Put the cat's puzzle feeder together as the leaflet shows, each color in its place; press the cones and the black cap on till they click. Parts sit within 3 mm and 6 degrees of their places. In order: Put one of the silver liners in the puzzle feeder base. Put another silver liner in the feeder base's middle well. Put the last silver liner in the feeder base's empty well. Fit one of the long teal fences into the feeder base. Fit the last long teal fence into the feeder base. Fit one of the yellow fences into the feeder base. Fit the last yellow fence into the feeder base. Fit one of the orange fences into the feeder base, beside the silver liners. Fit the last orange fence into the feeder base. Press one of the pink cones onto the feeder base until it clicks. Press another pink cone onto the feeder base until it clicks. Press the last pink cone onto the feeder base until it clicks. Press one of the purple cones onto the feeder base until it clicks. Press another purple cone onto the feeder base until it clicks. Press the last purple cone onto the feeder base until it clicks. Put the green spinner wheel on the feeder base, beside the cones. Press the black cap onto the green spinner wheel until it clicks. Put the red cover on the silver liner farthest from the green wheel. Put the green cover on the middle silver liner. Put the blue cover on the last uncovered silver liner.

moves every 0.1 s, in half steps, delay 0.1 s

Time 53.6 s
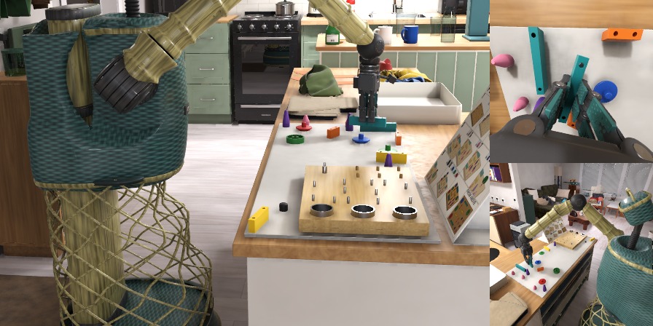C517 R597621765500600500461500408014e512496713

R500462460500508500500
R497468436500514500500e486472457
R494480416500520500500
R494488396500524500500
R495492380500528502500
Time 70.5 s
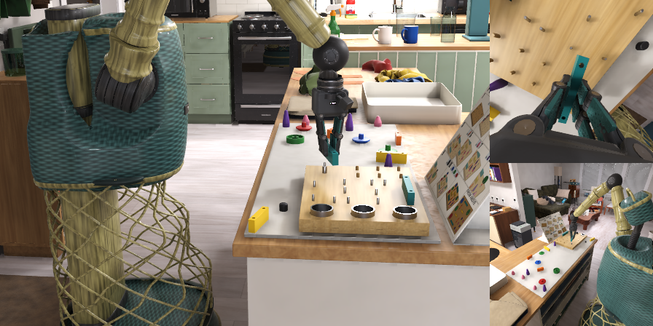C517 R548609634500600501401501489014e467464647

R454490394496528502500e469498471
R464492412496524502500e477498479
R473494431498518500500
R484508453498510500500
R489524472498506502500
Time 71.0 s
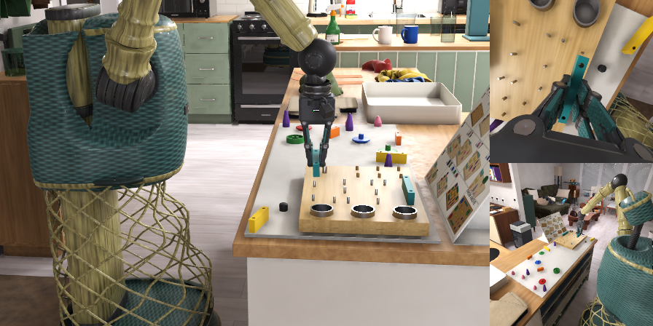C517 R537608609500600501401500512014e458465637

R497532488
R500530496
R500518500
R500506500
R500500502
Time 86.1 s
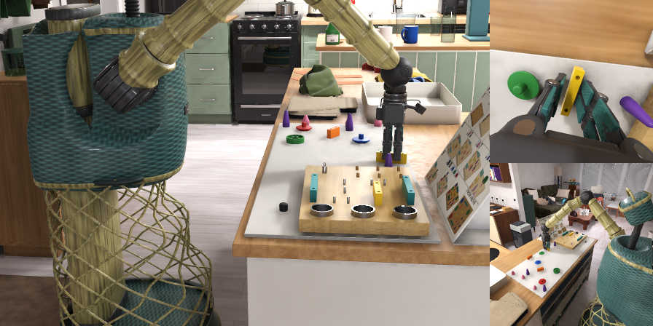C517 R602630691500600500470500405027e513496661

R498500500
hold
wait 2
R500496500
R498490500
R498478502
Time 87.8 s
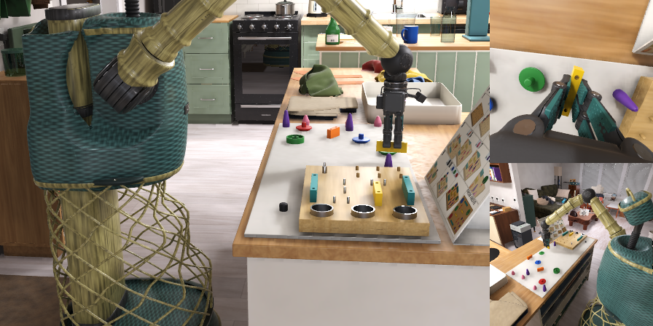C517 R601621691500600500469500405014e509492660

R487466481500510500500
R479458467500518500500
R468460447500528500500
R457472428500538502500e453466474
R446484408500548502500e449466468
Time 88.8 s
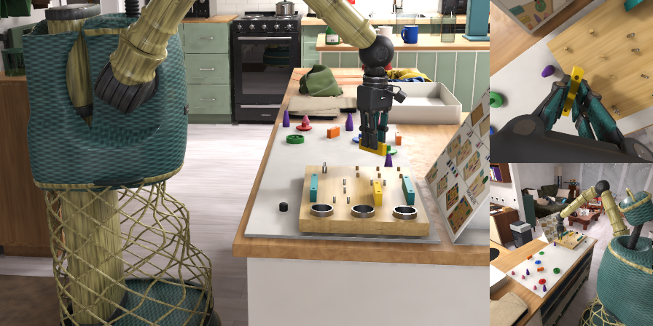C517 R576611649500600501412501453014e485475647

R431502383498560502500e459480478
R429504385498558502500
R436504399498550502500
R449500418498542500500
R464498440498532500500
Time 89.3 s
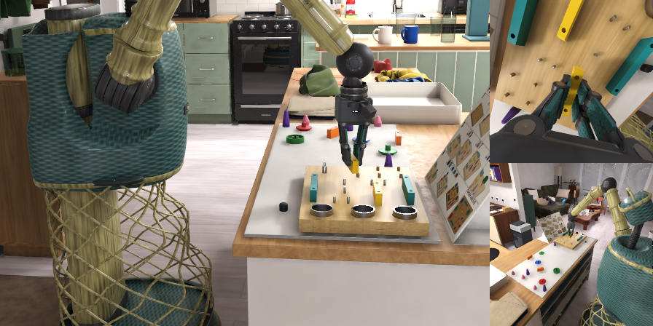C517 R560612622500600501400500498014e476471642

R476498459498522502500
R487500477498512502500
R496504490500506500500e498504492
R500510496500502500500e504506490
R500516498e510508494
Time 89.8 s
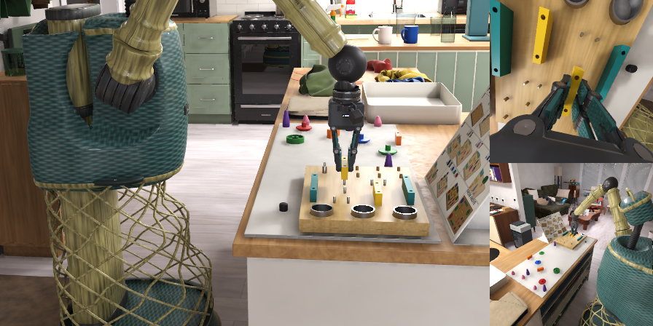C517 R555612613500600500401500514014e474470641

R502514502e508506496
hold
hold
R500500500
R500500500
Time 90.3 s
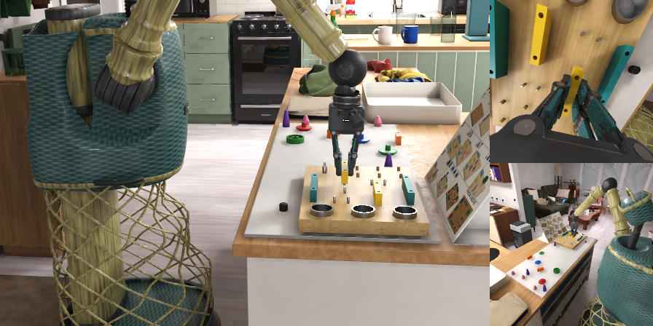C517 R556615613500600500401500513014e475472640

hold
hold
R500504502
R500510500
R500520500
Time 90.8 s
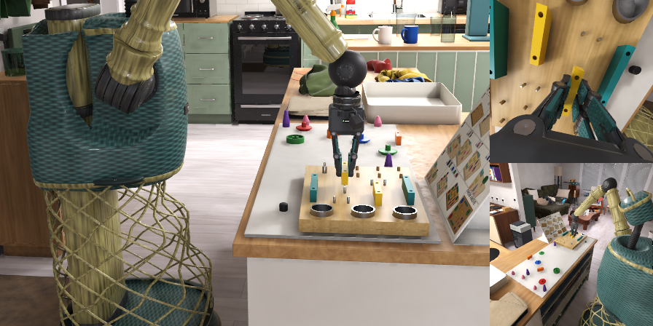C517 R556616613500600500401500513014e476472640

R502526500
R502524500
R502520500
R500510502
hold
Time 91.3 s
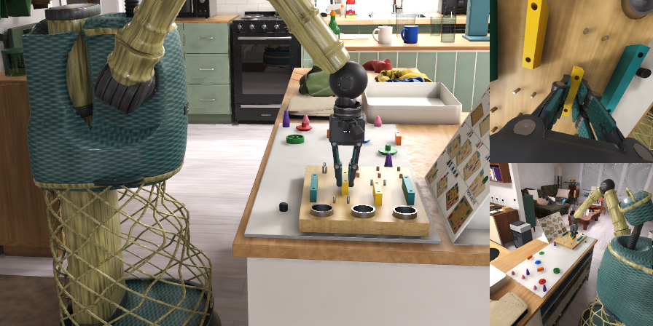C517 R556621613500600500401500513014e479474639

hold
hold
R500500500500500500514
R500500500500500500512
hold
hold
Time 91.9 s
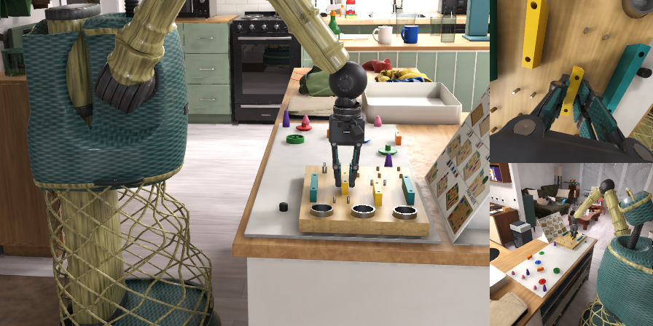C517 R556621613500600500401500513026e479475639

R500496500
R500490500
R500478502500498500500
R500462506
R501456516500492500500
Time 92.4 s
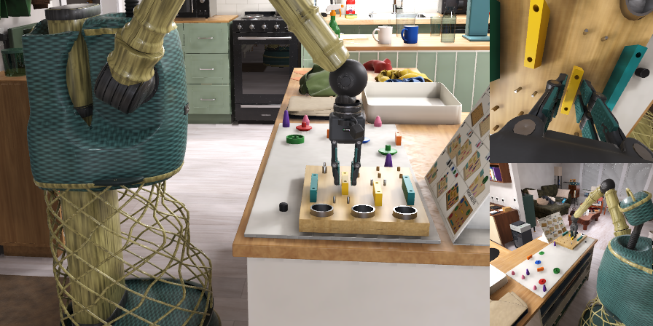C517 R556618613500600500401500513026e477472640

R503468530500486500500
R506484550500476500504e488490507
R507498570500464500500e496494508
R510504595500452500500e503496514
R513506617500444500500e509498520
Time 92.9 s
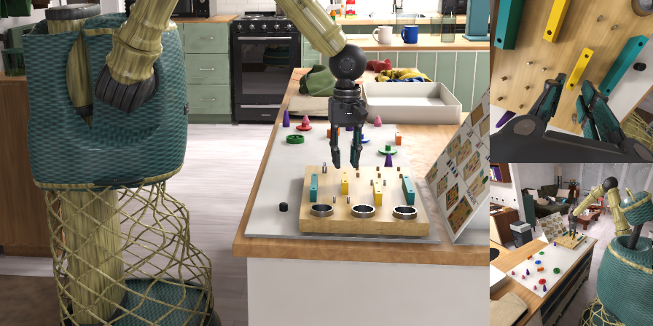C517 R557613624500600500400500494030e474470643

R514504633500438500500e513498525
R510504637500436500500e515500525
R508504640502434500500
R506506640502434500500
R508506640502434500500e527508525
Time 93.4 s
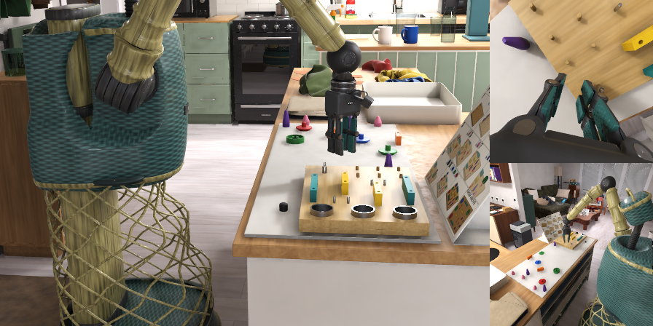C517 R560614659500600499420500440030e478469650

R510504641502434500500e533514523
R512504639502434500500e537516526
R512504639502434500500e541520528
R510506639502434500500e545524530
R508506636502434500500e545526532
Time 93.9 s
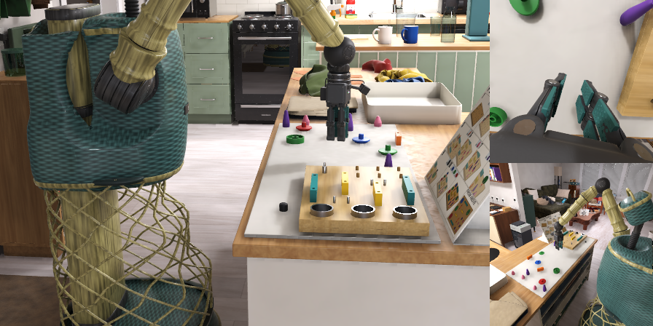C517 R563616701500600499478499403030e490474662

R508506634502434500500e547530534
R510504633502434500500e549534536
R514502635502434500500e552536540
R514504635502436500500e552540546
R511504629502440500500e550542548
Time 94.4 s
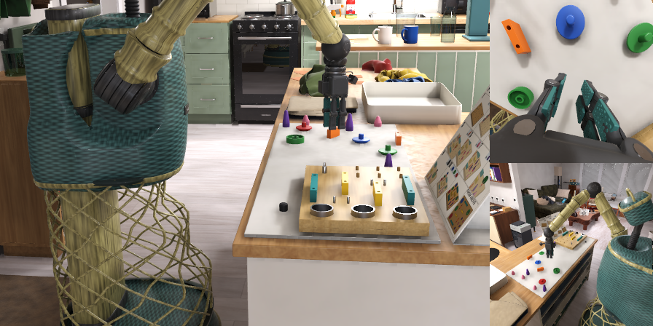C517 R565617735500600499534499406030e500480672

R509502612502446500500e542538542
R510504589502456500500e537534534
R509510564502468500500
R506514540502480500500
R503516520502490498500
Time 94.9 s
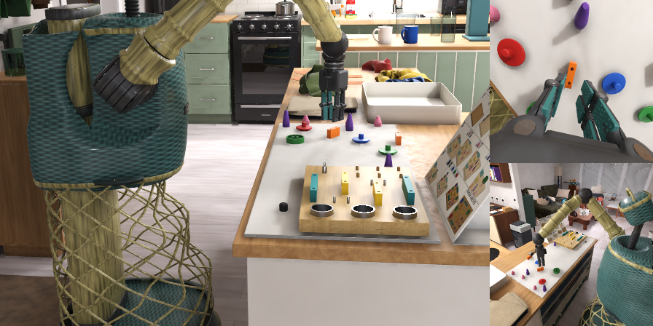C517 R568619763499600499574500432030e512491684

R504514508502496498500
R502510502
hold
R500500500500500500500
hold
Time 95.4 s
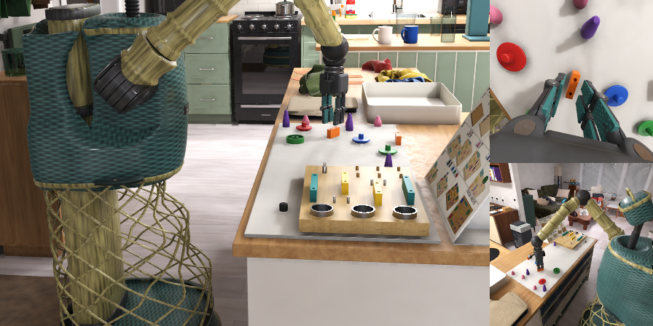C517 R569621765500600500576500435030e513493685

hold
hold
R502508498
R502518496
R500532498
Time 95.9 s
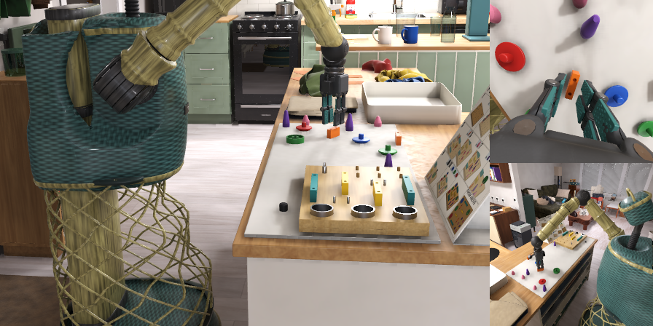C517 R569623765500600500576500435030e514494686

R500540500
R500530500
R500514500
R500504498
hold
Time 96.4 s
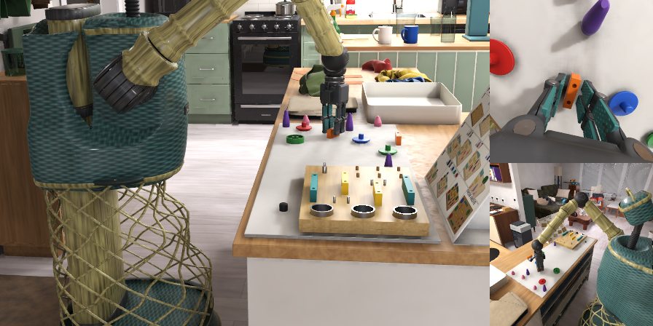C517 R569630765500600500576500435030e516496688

R500500500500500500470
hold
hold
hold
hold
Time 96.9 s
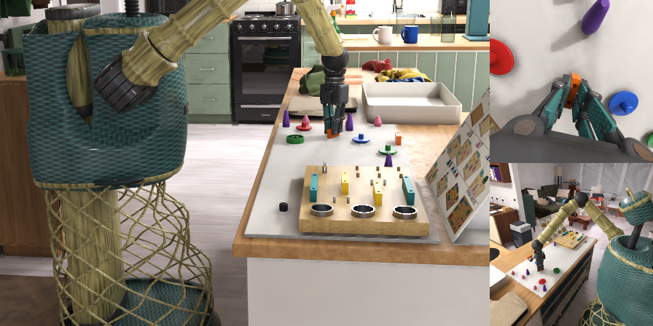C517 R569630764500600500576500435015e516496688

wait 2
R498494500
R498486500e496498490
R500472500e493492486
R500464498e489486488
R500468500e490486490
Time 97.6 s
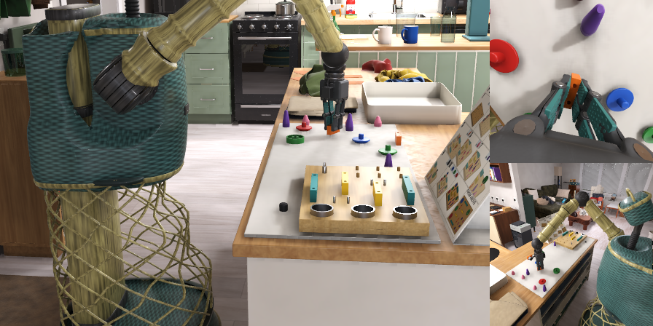C517 R569624764500600500576500435015e515494685

R500480500
R502490500
hold
hold
hold
R500498498
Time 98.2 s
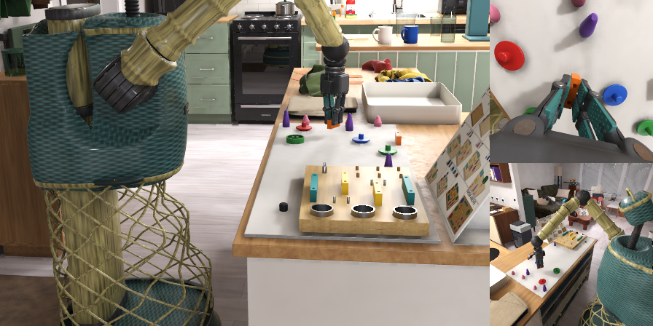C517 R569622764500600500576500435015e514493684

R498496494
R497494478500504500500
R496494460500508500500
R493494436500510500500
R492492412500514500500e475480437
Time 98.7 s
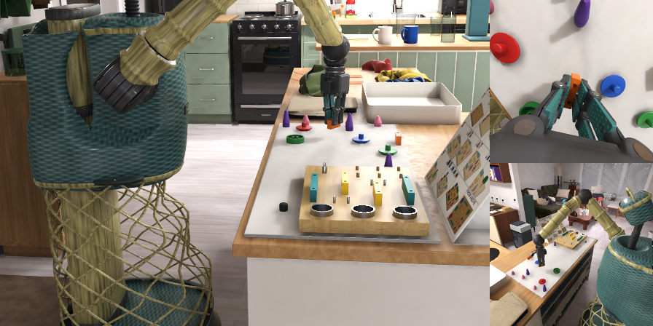C517 R569621758500600500573500432015e512491681

R487486389500518500500e465476420
R481484373500520502500e456472414
R482486367498520502500e452472414
R484490365498522502500e452480414
R488492363498522500500e450484414
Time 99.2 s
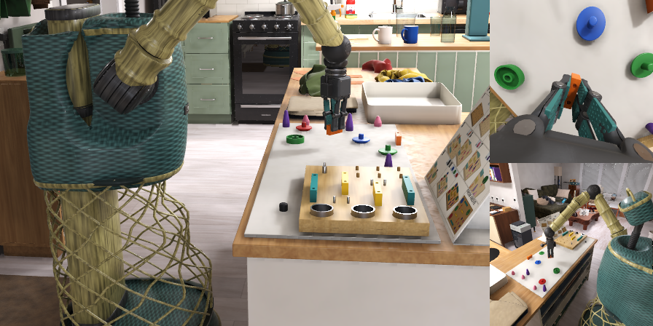C517 R564617722500600501558501419015e499483655

R488490363498522500500e447486418
R490488365498522502500e445488422
R489486369498522502500e443492426
R489484369498522500500e441494427
R488482367498522500500e439496427
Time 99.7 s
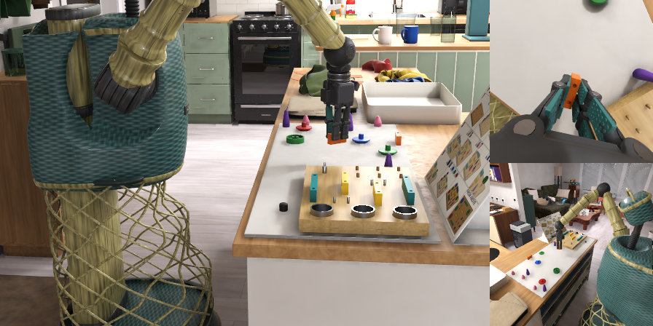C517 R562614688500600501542501409015e487481636

R488484365498522500500e437500431
R488486365498522502500e437504435
R486484365498522502500e437506437
R482482363496524500500e434506441
R480486363496524500500
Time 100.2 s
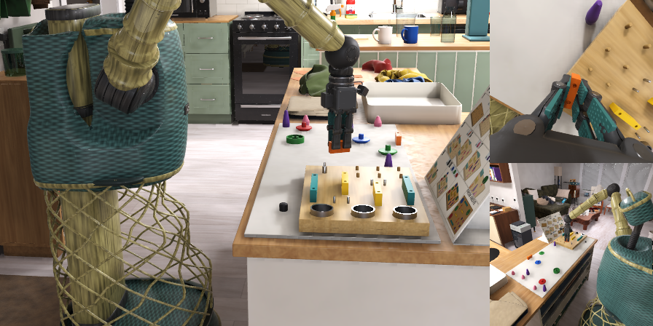C517 R557610648500600501520501402015e465483612

R482488365498522502500
R488488367498522502500e448516454
R490490367498522500500e454518456
R487488371498520500500e458516462
R485486379496520500500e459514468
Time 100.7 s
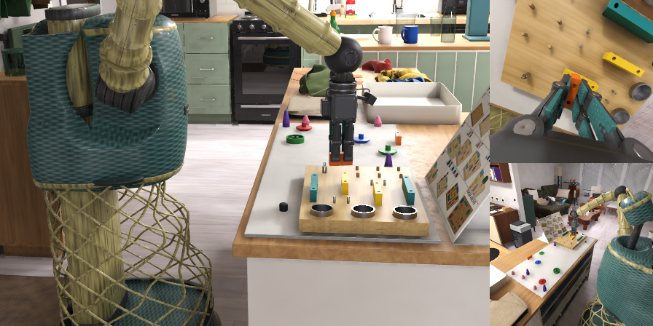C517 R553607611500600502499502400015e450488598

R486488397496518500500e469514477
R489494417498514502500e481512483
R494512442498510502500e495512488
R496528464498506500500
R499534484
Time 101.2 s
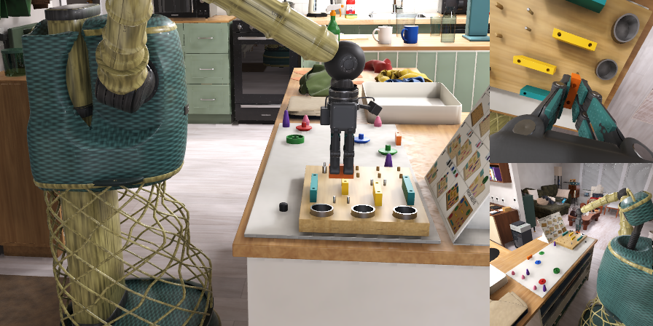C517 R550609591500600501487501401015e445492592

R500532496
R500520500
R500508500
hold
hold
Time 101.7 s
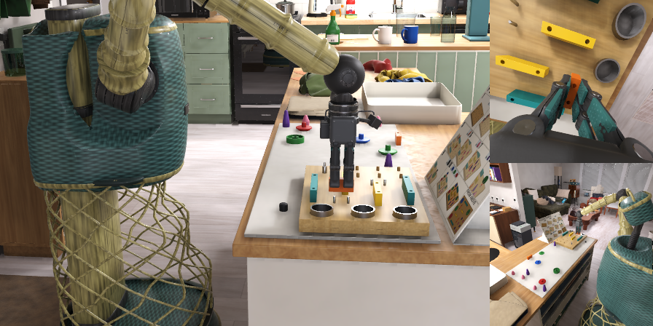C517 R550614590500600500487500401015e447494592

hold
R500506502
R500514502
R500520502
R500522502e510508494
R500524502e510510494
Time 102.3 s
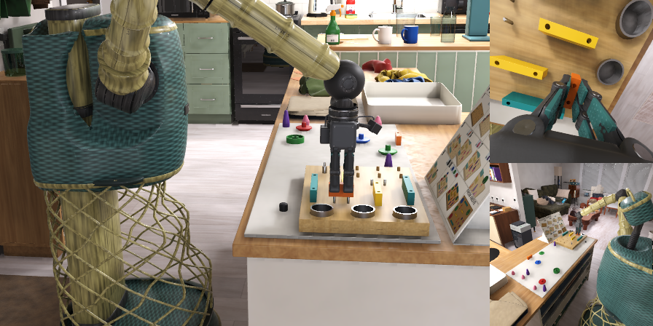C517 R550618590500600500487500401015e449495591

R500522502e512510497
R500514502e506506496
Re502502498
hold
hold
R500500502500500500514
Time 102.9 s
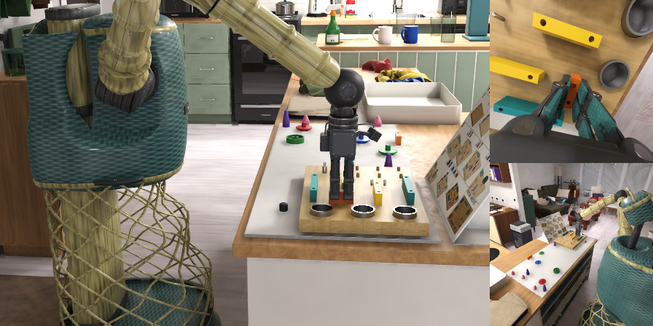C517 R550622590500600500487500401015e451496591

R500500502500500500511
hold
hold
hold
R500492500
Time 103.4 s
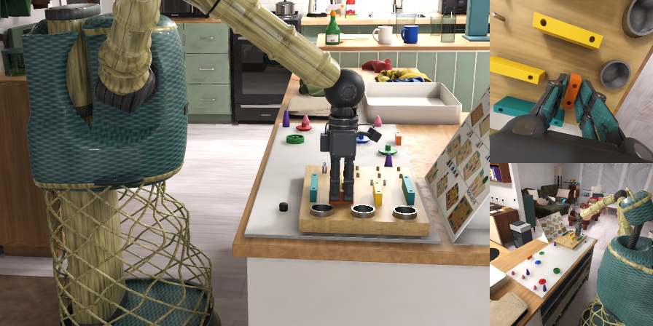C517 R550622591500600500487500401026e451496591

R500484502
R500470504
R502460506e486488505
R505464514500496500500e492490506
R513474527500492500504e504492508
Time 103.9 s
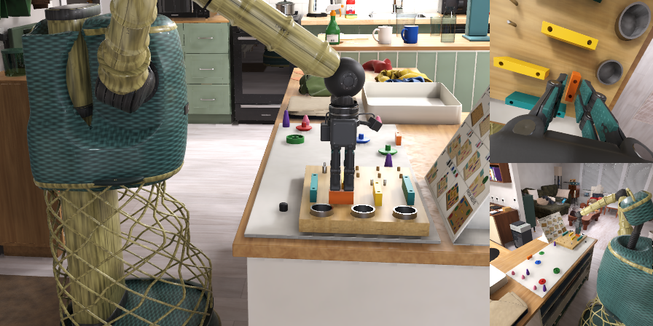C517 R551614592500600500488500401026e448493592

R524486549500486500500e519494515
R533494571500480500500e537496520
R542500592500474500500e551496526
R550504606500468500500e563498531
R555504618500464500500e569498537
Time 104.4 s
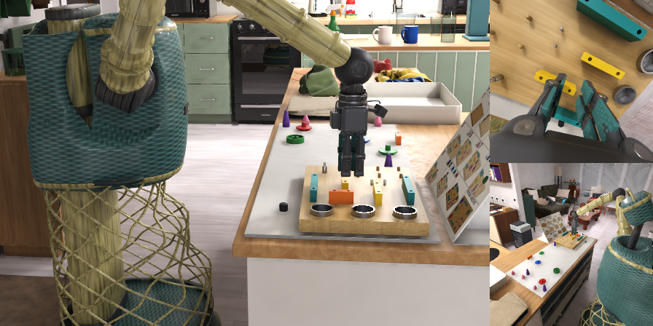C517 R561613612500600500510500400030e459492599

R555500624500464500500e570498541
R553498624500464500500e568500545
R553498624502464498500e568504547
R555500628502462498500e572506551
R557502630502462500500e576510555
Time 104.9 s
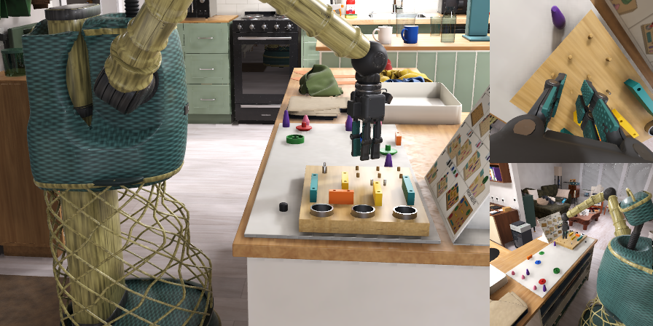C517 R574613643500600499540500408030e475492609

R557504630502464500500e576514559
R559504627502464498500e574518561
R553504622502462498500e570520559
R549502620502462498500e566522559
R551504624500464498500e565526565
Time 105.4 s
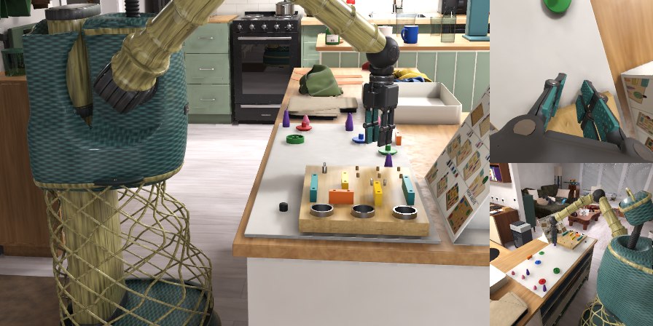C517 R590614681499600500572500430030e500496630

R557506626500464498500
R559506625502462498500
R559504621502462500500
R559500619502464498500e561542577
R559496617500466498500e555544576
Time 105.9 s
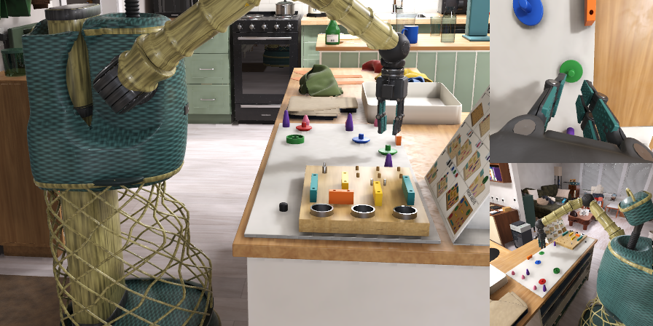C517 R606615715499600500591501459030e518506652

R553500610500468498500
R544506600502470498500
R533512579502476498500
R522518557500482498500
R513522535500490498500
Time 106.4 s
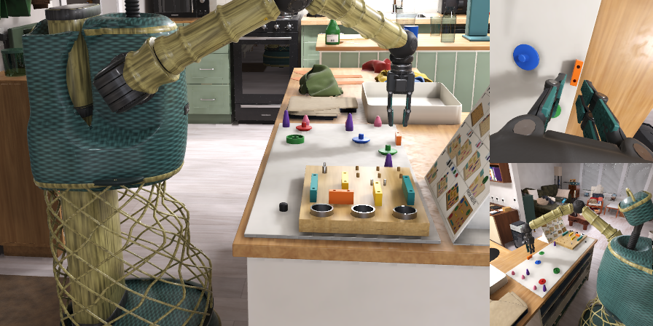C517 R616617738499600500598501482030e527515668

R507524518500496498500
R506516504
R502508500
hold
hold
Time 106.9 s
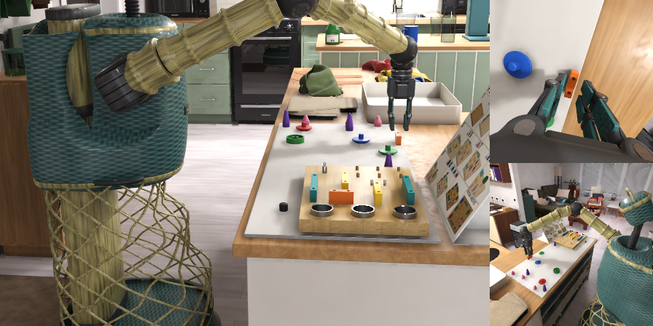C517 R617621742500600500599500485030e530519672

hold
R500506500502498500500e504510492
R500514500e506514492
R500528498500500500500e508516498
R500536500
R500530500
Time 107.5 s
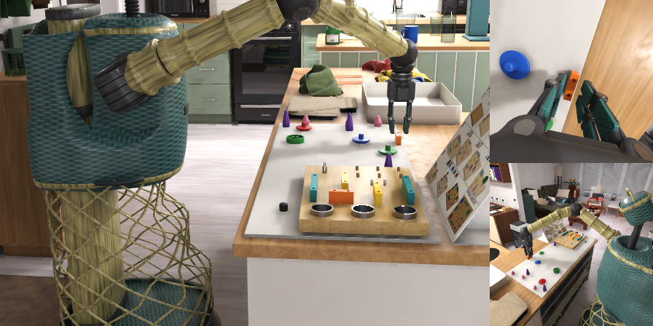C517 R617625741500600500599500486030e531521671

R500518498
hold
hold
R500500502500500500470
hold
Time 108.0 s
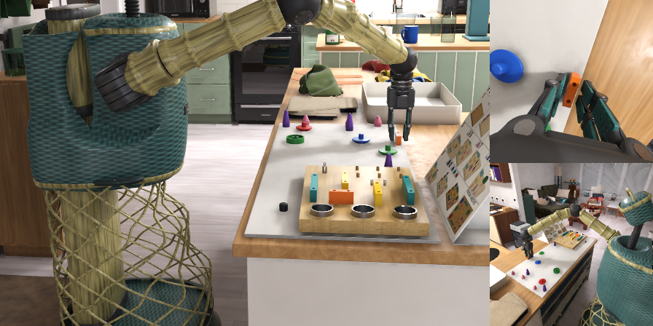C517 R617629741500600500599500486030e532523672

hold
hold
hold
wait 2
R502492500
R502484500
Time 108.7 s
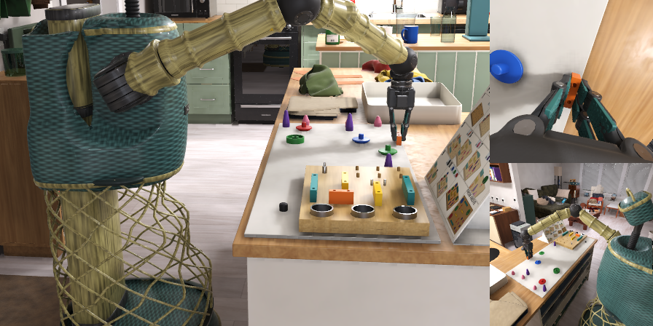C517 R617629741500600500599500486015e532523672

R500472500
R500462498
R500466498
R500478498
R500490500
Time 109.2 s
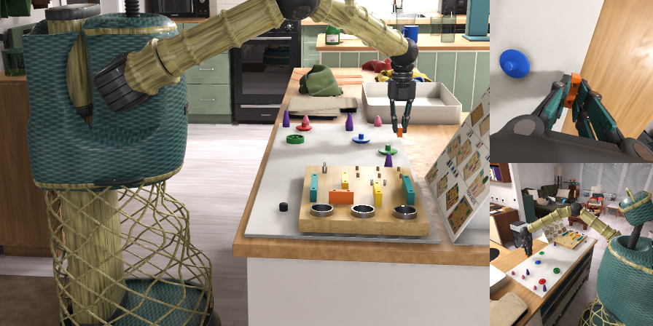C517 R618622741500600500599500486015e530520672

hold
hold
hold
R498496496
R498492492500502500500
R495488480500508500500
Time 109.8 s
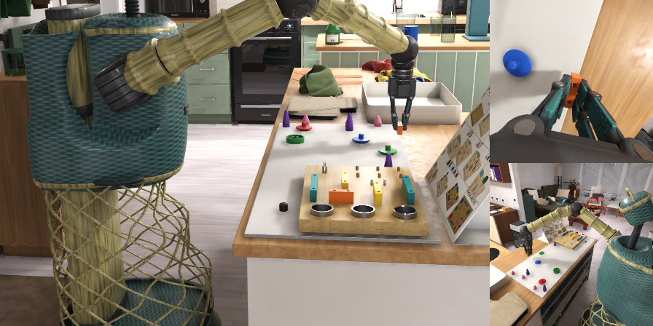C517 R618621740500600500599500486015e529519671

R487488465500514500500e487484469
R478486441500522500500e478474451
R471484419500530500500e468464441
R466482400500538502500e459458432
R463482388500542502500e453456428
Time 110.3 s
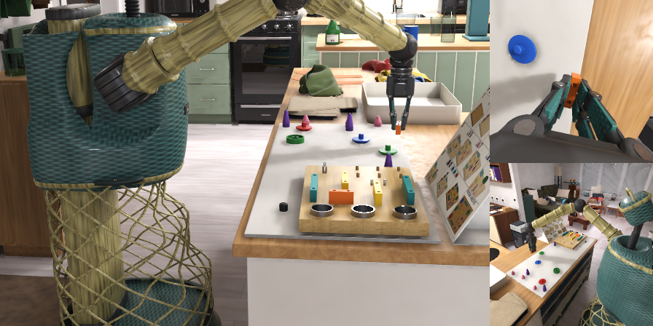C517 R612617725500600500594500466015e522510657

R459484378500544502500e447456424
R455488372500546502500e443460424
R457486370498548500500e439462427
R457484370498548502500
R455484370498546502500
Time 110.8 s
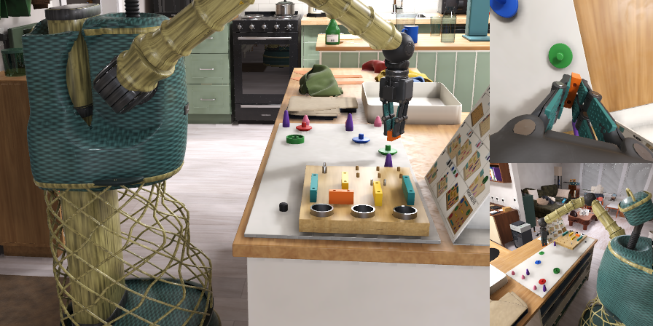C517 R601613691501600500571500429015e506499636

R455486368498548502500e435470435
R457482372500548502500e435476437
R459478374500546502500e434476445
R457478374498546502500e434478451
R455480372498546500500e434480453
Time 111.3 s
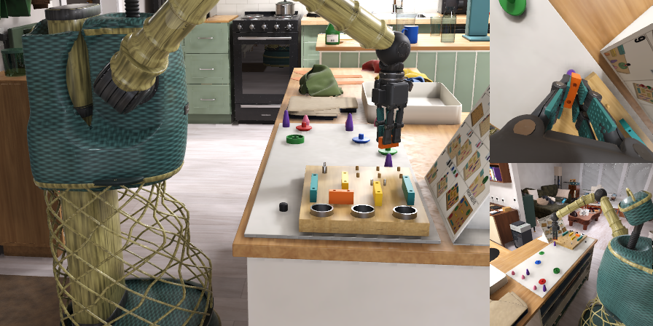C517 R589609655500600501533501405015e487492619

R457484378498544500500e438486457
R461488386498542502500e447490464
R468492405498536502500e459492472
R477496425498528502500e471496481
R484514447498520502500
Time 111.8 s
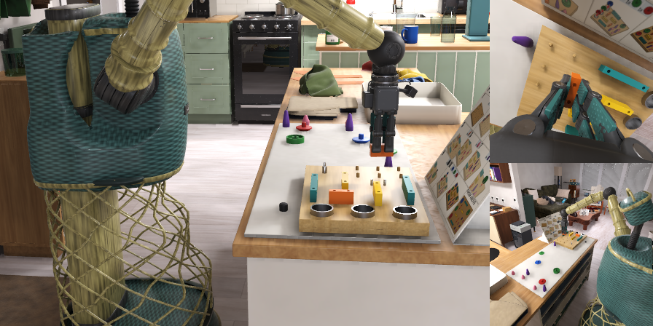C517 R579606625500600501495501400015e474490609

R491532468498512500500
R497540486498506500500
R498534496
R498520502
R498508502
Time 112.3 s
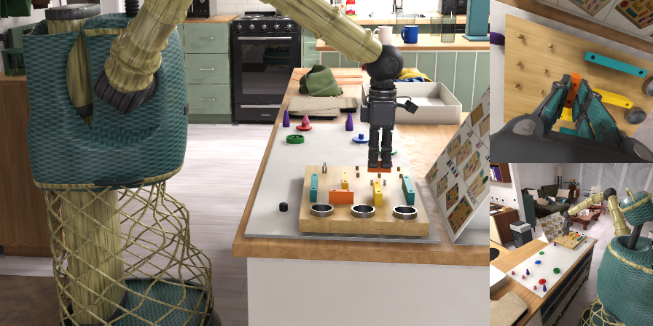C517 R577614619499600500487500401015e475493608

R500500500
hold
hold
hold
R500504502
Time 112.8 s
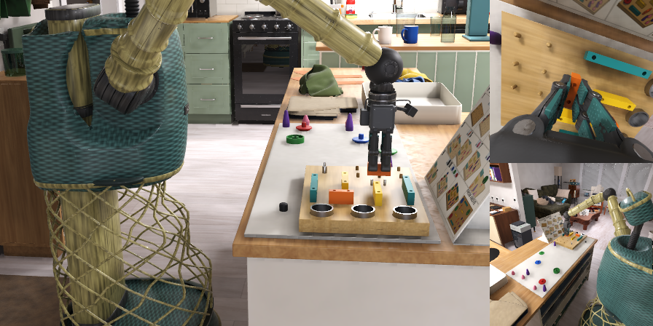C517 R577615619500600500487500401015e476493608

R500512502
R500518502
R500522504
R498522504e508510494
R500522502
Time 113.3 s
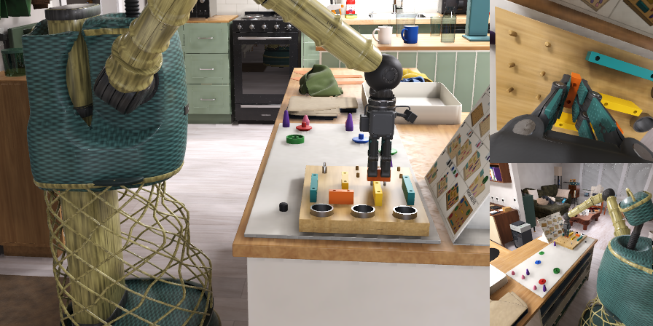C517 R577619619500600500487500401015e477494609

R500514502
hold
hold
R500500502500500500514
R500500502500500500511
